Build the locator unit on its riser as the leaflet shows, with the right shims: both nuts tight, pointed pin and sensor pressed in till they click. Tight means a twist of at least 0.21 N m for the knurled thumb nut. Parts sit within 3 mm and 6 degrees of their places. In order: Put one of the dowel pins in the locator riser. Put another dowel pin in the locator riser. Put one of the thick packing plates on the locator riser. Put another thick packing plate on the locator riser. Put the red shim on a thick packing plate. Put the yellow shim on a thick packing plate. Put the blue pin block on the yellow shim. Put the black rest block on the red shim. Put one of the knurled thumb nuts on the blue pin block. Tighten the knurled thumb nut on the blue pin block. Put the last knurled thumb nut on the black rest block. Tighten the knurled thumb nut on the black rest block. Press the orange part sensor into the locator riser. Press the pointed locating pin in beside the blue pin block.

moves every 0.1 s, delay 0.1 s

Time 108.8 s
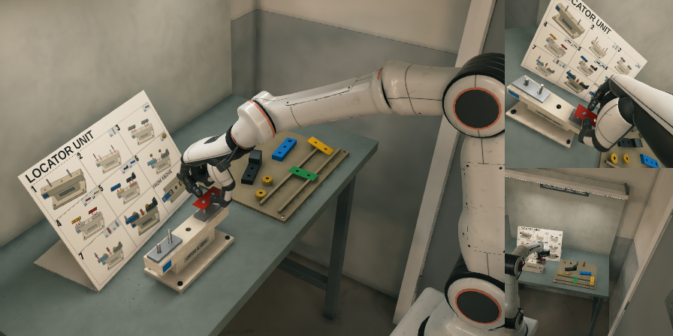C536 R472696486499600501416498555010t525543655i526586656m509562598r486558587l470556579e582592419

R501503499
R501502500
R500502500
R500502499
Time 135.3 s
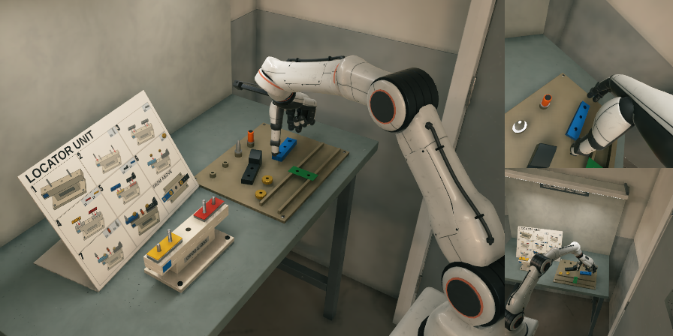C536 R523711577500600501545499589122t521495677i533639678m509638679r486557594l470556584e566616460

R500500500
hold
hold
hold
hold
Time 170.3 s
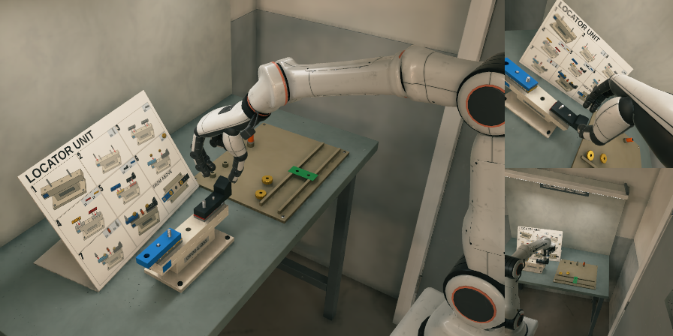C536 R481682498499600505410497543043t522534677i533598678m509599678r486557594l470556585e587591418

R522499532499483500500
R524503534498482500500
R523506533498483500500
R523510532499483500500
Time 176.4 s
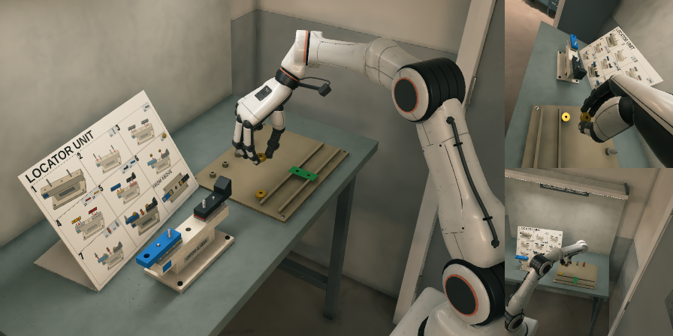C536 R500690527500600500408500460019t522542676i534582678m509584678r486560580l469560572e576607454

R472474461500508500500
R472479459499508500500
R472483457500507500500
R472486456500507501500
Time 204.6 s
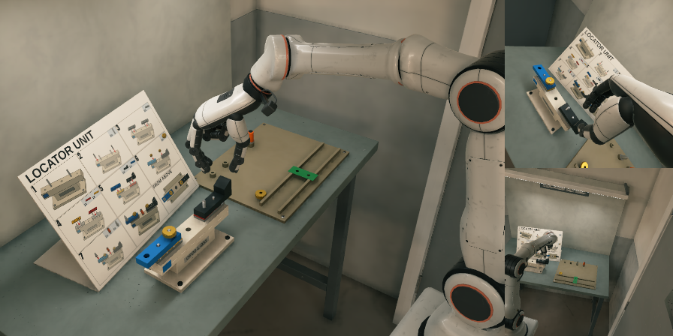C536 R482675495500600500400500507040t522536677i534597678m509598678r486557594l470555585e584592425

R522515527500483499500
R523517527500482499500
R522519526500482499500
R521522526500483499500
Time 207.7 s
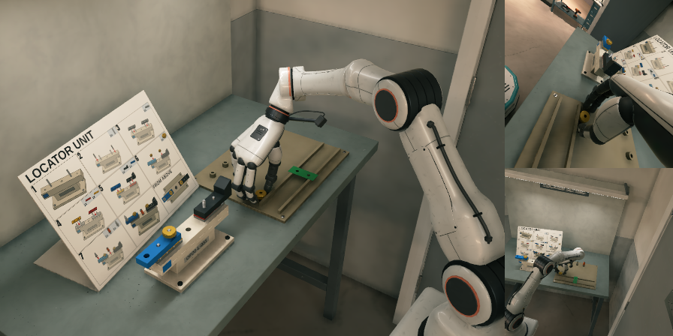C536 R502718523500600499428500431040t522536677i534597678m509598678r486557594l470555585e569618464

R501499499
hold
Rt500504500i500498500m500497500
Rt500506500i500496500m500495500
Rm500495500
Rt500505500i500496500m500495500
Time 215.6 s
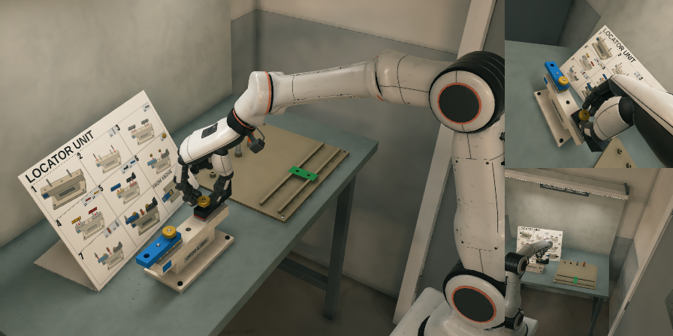C536 R471691484499600501400499504025t521544676i534594678m509586677r486561580l469559572e580593424

Rt500483501i499515500m500522500r500497509l501498508
Rt500482500i499516500m500518500r500499507l501498506
Rt500482500i500516500m500515500r500499505l500500504
Rt500483500i500516500m500514501r500500503l500500502
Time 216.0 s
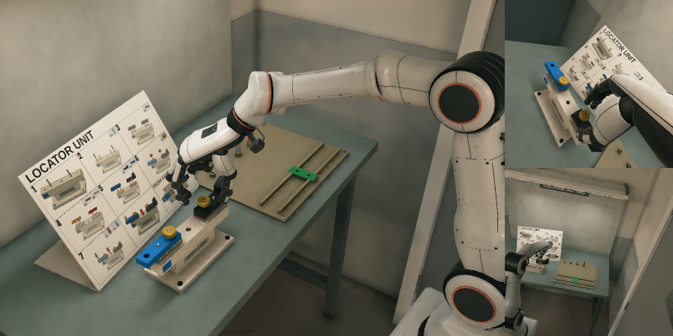C536 R471691484499600501400499504069t521523677i533614678m509612678r486557589l470556581e579593424

Rt500489500i500509500m500509500r500500503l500500503
Ri500502500m500505500r500500503
hold
Rl501500501
R499500499
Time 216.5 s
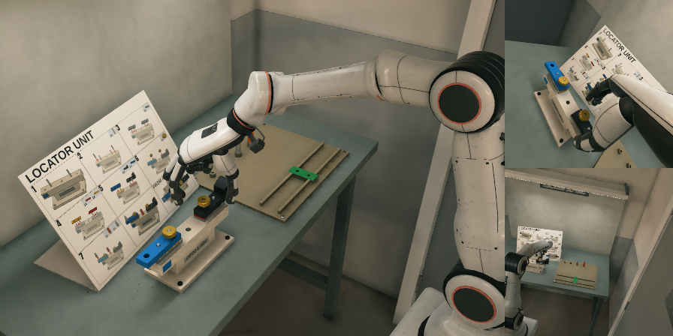C536 R471691484499600501400499504094t521509677i534624678m509624678r486557593l469556584e580593424

R493500499
R489500498500500499500
R487500498
R487499498
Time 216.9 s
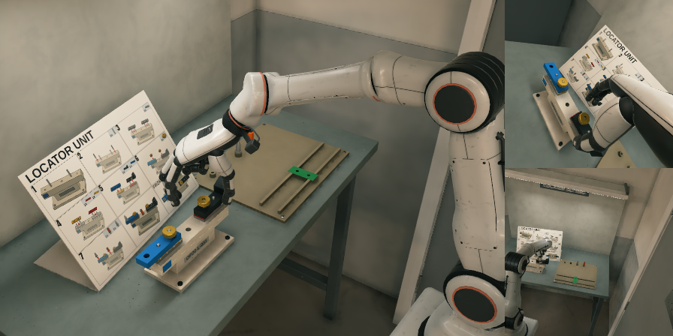C536 R468691484499600500400499504094t521509677i534624678m509624678r486557593l470556584e577594425

R487499498499500500500
R487499494
R485500488
R482500486
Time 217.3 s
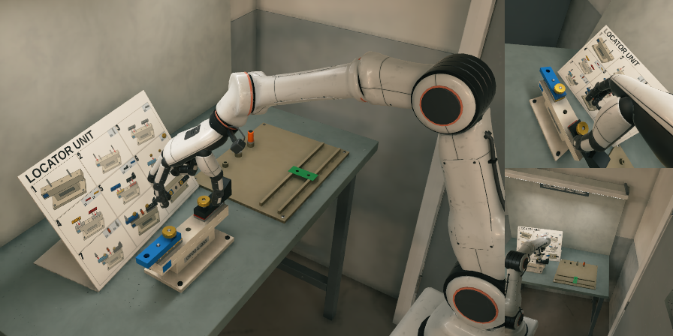C536 R462692483501600499400501504094t521509677i534624678m509624678r486557593l470556584e573596427

R479499492
R480499503t500506500
R484499514t498508500
R493499520t495507500
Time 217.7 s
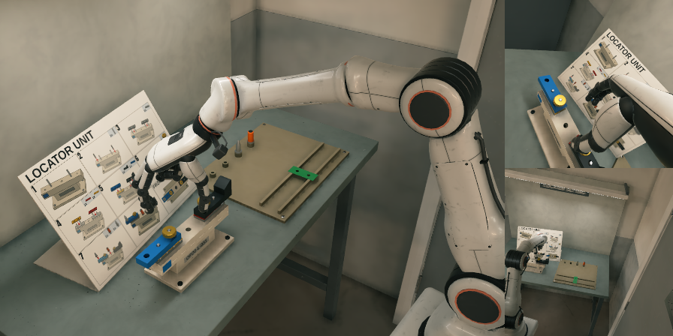C536 R453692480501600499400501504097t526506677i534624678m509624678r486557593l470556584e567599429

R504499524501499501500t491506500
R515499520t488500500
R523500510t490494500
R525501498t494488500
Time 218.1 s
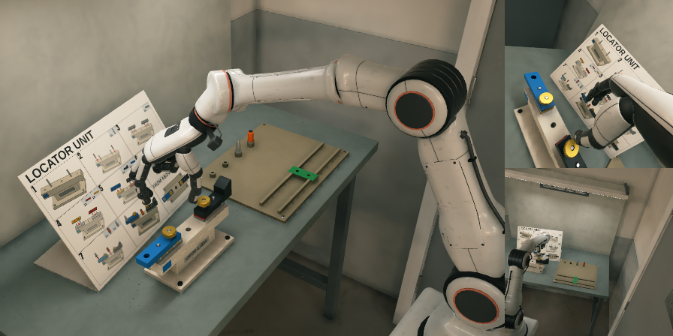C536 R453692487501600500400501505082t522521677i534624678m509624678r486557594l470556584e566600431

R521501487t500485500
R511500481t504487500
R500500478t509493500
R490500482t509499500
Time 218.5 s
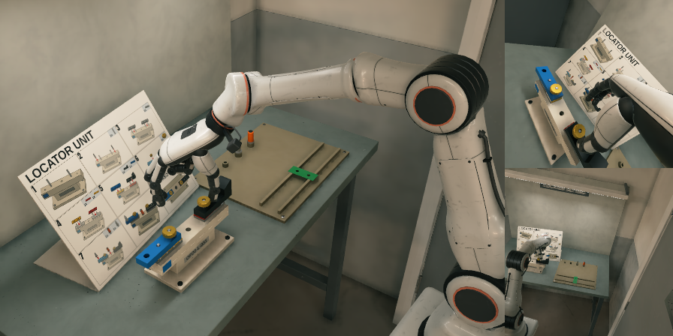C536 R460692484500600500400500504098t513505676i534624678m509624678r486557594l470556584e572596428

R482499490t507503500
R480498502t504505500
R483499513t501507500
R492499520t498507501
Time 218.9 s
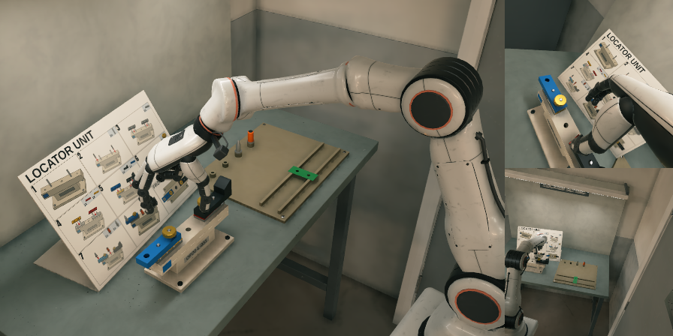C536 R453692479501600499400501504100t527503676i534624678m509624678r486557594l470556584e567599429

R503499524t493507501
R514500522
R523501513t486497500
R527501501t487489499
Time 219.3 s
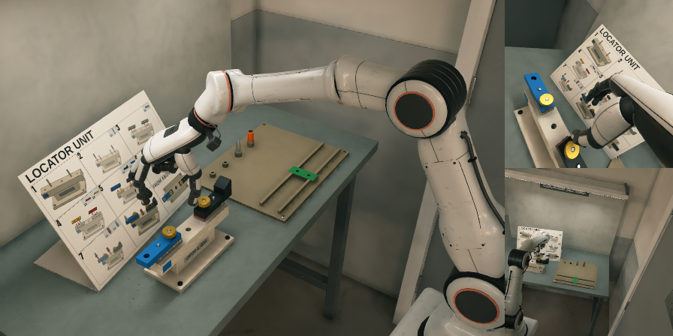C536 R453692487500600499400500505079t527524677i534624678m509624678r486557594l470556584e567599431

R525502488t492480499
R515502480t500479500
R501500477t507486500
R490500482t508494500
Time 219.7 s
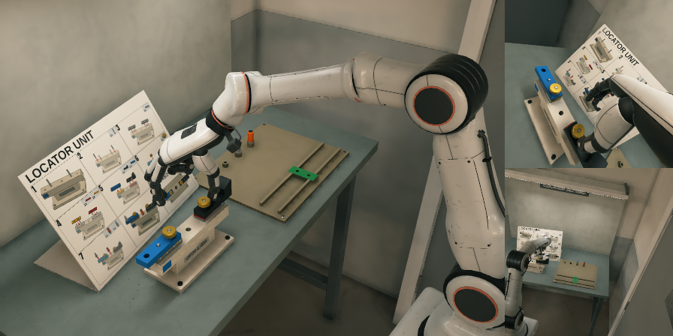C536 R461692484500600500400500504096t512507675i534624678m509624678r486557594l470556584e572596428

R482500490t507500500
R480499501t505504501
R482499511t501507501
R491499519t497509501
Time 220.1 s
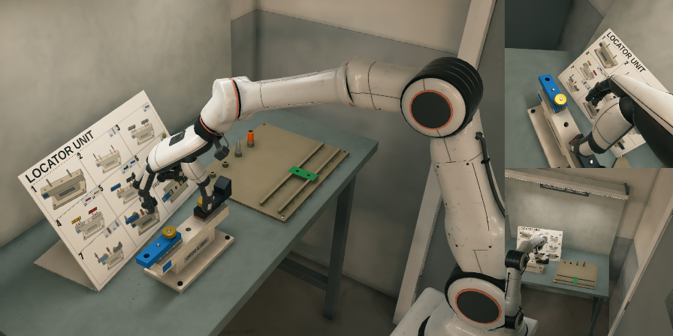C536 R454692479501600500400501504104t525499676i534624678m509624678r486557594l470556584e569597428

R502499524t492510500
R513499523t488508500
R521501518t486503500
R526502505t482492500
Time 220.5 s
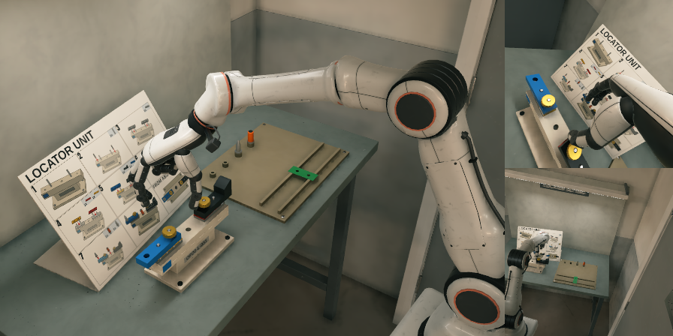C536 R453692486500600499400500506080t532523676i534624678m509624678r486557594l470556584e567599431

R526503491t484481500
R519503481t491473500
R506502475t501475500
R492499479t506487500
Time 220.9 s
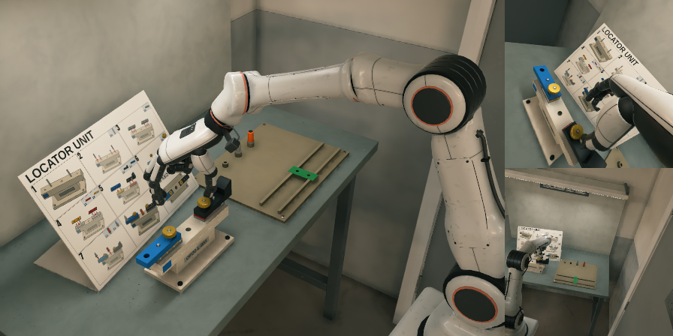C536 R460692485500600500400500504092t508511675i534624678m509624678r486557594l470556584e572596428

R482499488t508495500
R483499496t508501501
R491499499t507507501
Rt503510501
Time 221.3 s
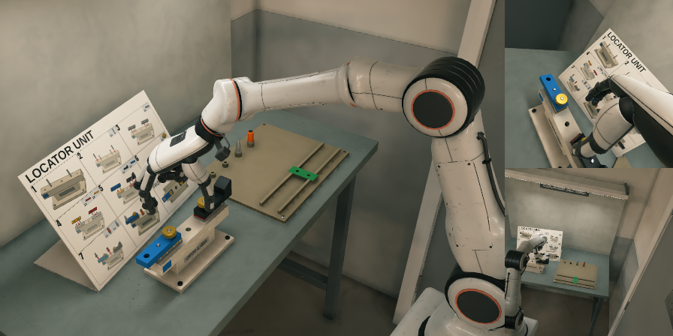C536 R454693478501600500400501504107t521496676i534624678m509624678r486557594l470556584e569597427

Rt501511501
Rt499510500
Rt498508500
R498499504t498506500
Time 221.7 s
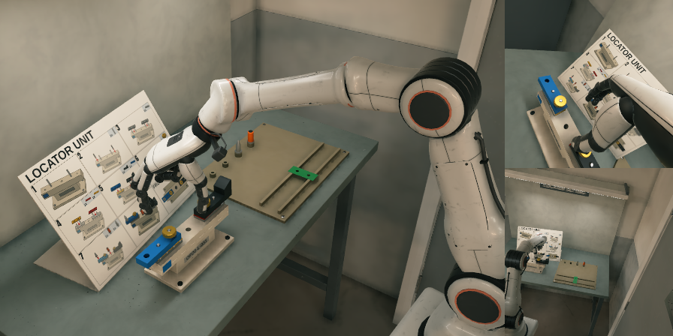C536 R454692478500600500400500504096t524507677i534624678m509624678r486557594l470556584e569597427

R492499512t498504500
R493500519t496502500
R501500523
R513500519t491497500
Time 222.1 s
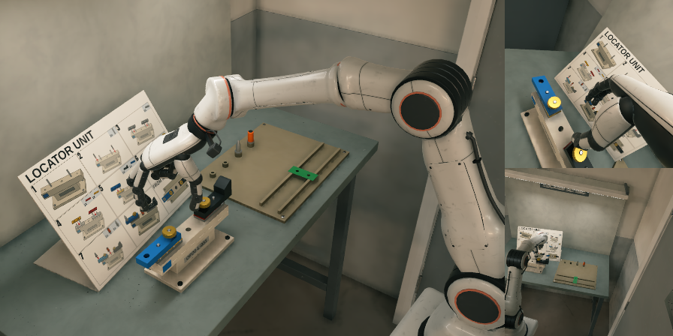C536 R451692483501600499400501505087t526516677i534624678m509624678r486557594l470556584e566600431

R523499512t491492500
R526500501t493486500
R523500489t499480500
R512500480t504484499
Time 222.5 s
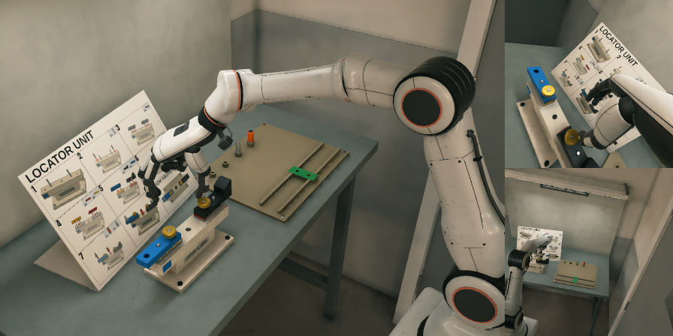C536 R458692487500600500400500504085t514518676i534624678m509624678r486557594l470556584e569598430

R500500477t508490500
R489500482t506497500
R481500491t505501500
R480500502t503505500
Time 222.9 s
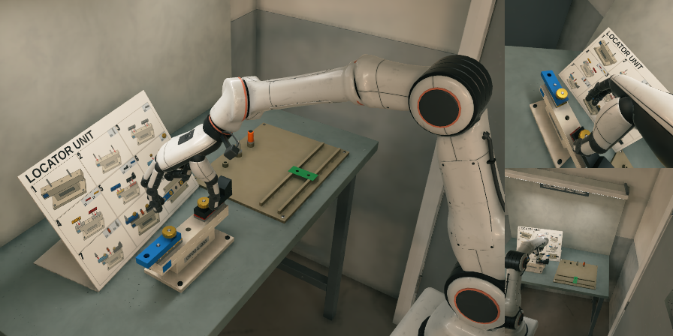C536 R458692479500600500400500504102t520501676i534624678m509624678r486557594l470556584e572596426

R484499513t500507501
R493499521t496508501
R504499524t492507501
R515500521t488505500
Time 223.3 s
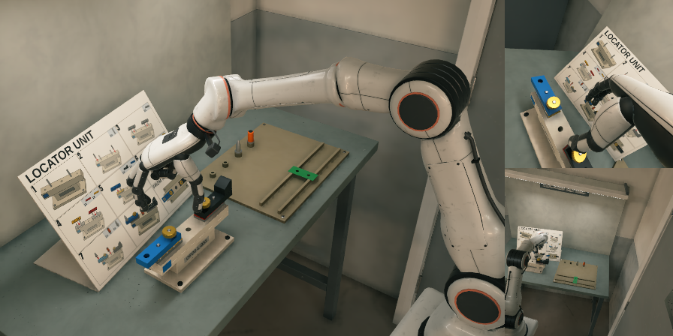C536 R451693482501600499400501505097t534505677i534624678m509624678r486557594l470556584e566599430

R524502514t485497500
R527502501t484487499
R524503488t487477499
R517503483t497472500
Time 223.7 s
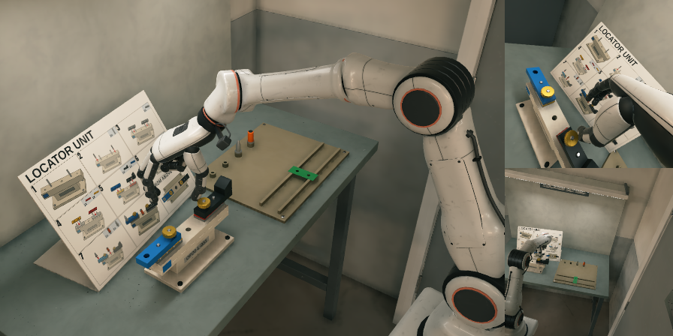C536 R458692487500600500400500504076t512526675i534624678m509624678r486557594l470556584e571597429

Rt504478500
Rt507489500
Rt507503501
Rt507508501
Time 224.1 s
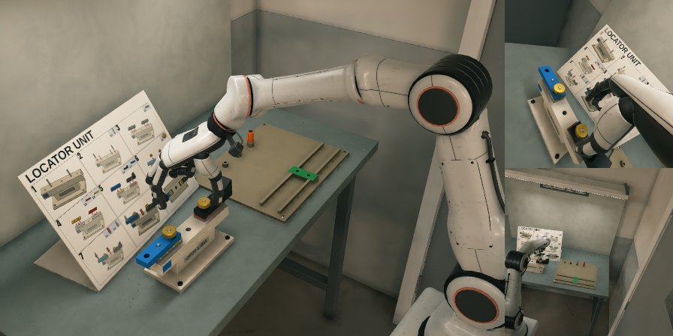C536 R461693483500600500400500504103t514500675i534624678m509624678r486557594l470556584e573596427

Rt504509501
R503499499t502502500i500498500m500497500
R507497499i500492500m500492500
R511496500i500489500m500488500
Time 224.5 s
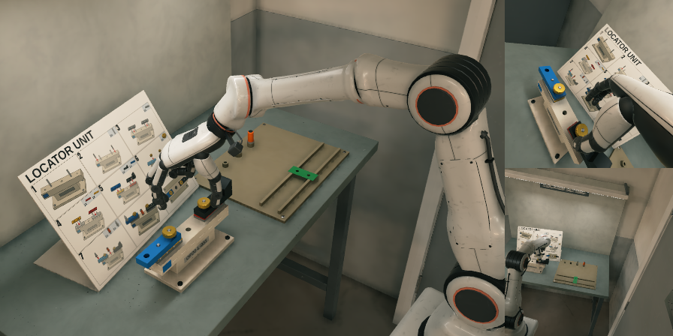C536 R461693483500600500400500504096t520506676i534624678m509624678r486557594l470556584e573596427

R514496500i500489500m500488500
R515497499i500488500m500488500
R515497499i500488500m500488500
R514497499t500503501i500499500m500500499
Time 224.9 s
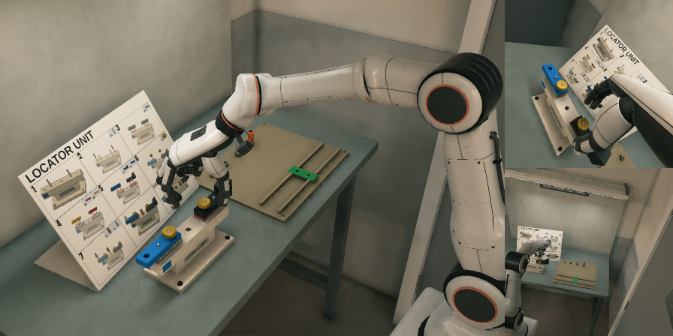C536 R467692483500600500400500504080t521506676i534607678m509607678r486557594l470556584e577594425

R509498499t501515500i499497499m500497499r500501498l500500499
Rt500504500i500496500m500497500r499500500l500499500
Rt500505500i500495500m500496501r500500501
R501499500t500506500i500496500m500496501l500500501
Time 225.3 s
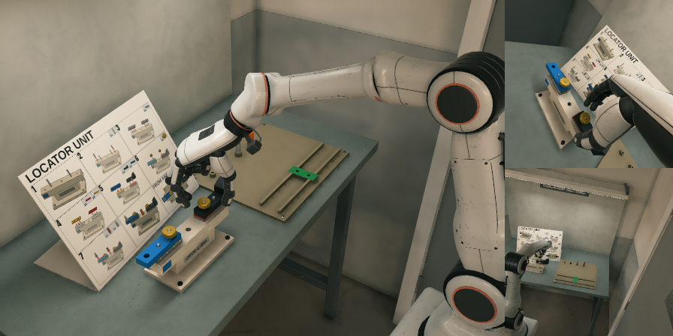C536 R470691483500600500400500504066t522516677i533603678m509603677r486557593l470556584e579593424

Rt500513500
Rt500514500
Rt500513500
R501499501t500512498i500494499m500494498r500500498l501500498
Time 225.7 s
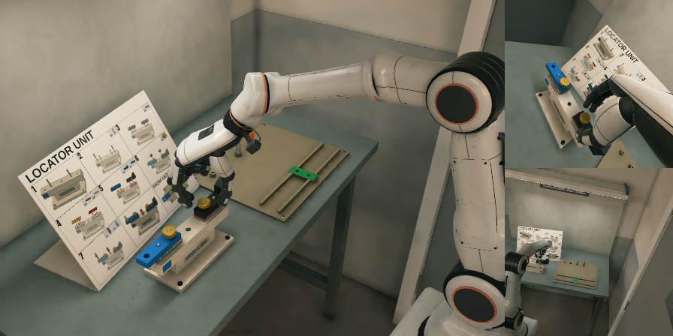C536 R470691483500600500400500504050t522528677i533599678m509599678r486557594l470556585e578594424

Rt500501500i500499500m500500499r499500500l501500500
Rt500502500i500499500m500500499
Rt500499501i500503501m500504501r500500501l500500501
Rt500501500
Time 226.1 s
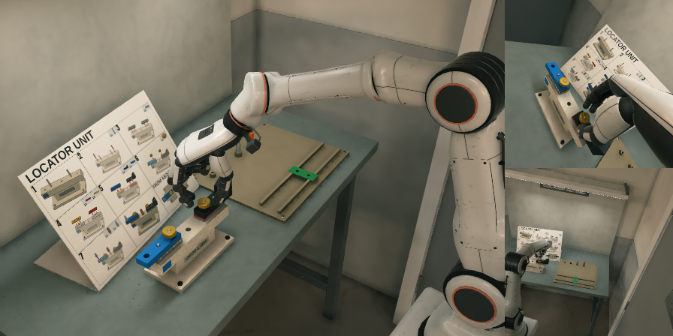C536 R470691483500600500400500504043t522533676i533597678m509597677r486557594l470556585e578594425

Rt500504500i500496500m500497501
Rt500505500i500494500
Rt500505500m500495500
Rt500504500i500495500m500495500
